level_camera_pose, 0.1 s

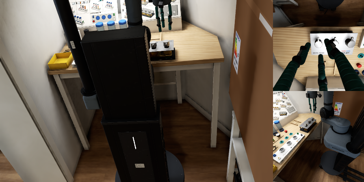R 66 603 1356, 0 100 0, -81 0 -59, 48. Base. Camera 1632, -9 60 79, 99 15 0
R517651589500600500419500441048 B500500500

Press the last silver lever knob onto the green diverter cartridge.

done
